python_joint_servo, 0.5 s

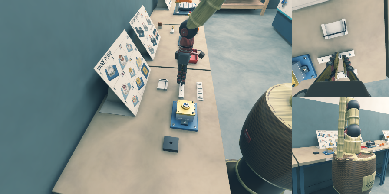R joints 32 17 35 93 0 34 -16, 492 -283 55, 0 0 -100, -27 -96 0, 13. Torso joints 280. Camera 585 487 613, 11 -73 -67, -99 -11 -4
arm.servo_j([0.553, 0.292, 0.613, 1.630, 0.006, 0.598, -0.286])
arm.gripper.move(0.013)
torso.move(0.280)

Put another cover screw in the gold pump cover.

arm.servo_j([0.552, 0.320, 0.626, 1.618, 0.006, 0.570, -0.285])
